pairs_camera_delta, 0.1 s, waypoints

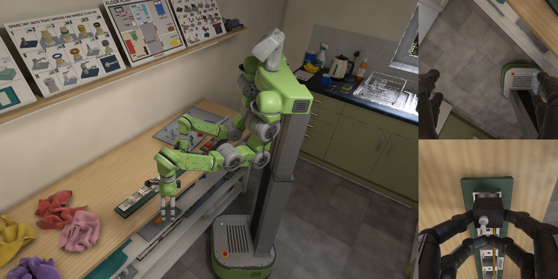R -179 120 1702, -18 87 45, 79 40 -46, 32, tips 18 -23 147, 18 25 146, -18 5 141, -18 -7 141. L -167 270 1160, -5 80 60, -4 -60 80, 126, tips 18 74 147, 18 -74 147, -18 -74 147, -18 74 147. Base. Camera 2068, 5 -80 -60

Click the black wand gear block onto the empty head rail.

R: position x=-1 y=+2 z=+3 rotation rx=-1.1 ry=-0.8 rz=-0.2 grip=-15 thumb thumb_x=+0 thumb_y=+19 thumb_z=-7 index index_x=+0 index_y=-26 index_z=-10 middle middle_x=+0 middle_y=-6 middle_z=-3 ring ring_x=+0 ring_y=+5 ring_z=-3 | L: position x=+0 y=+0 z=+0 rotation rx=+0.0 ry=+0.0 rz=+0.0 | base forward=+0 left=+0 turn_left=+0.0
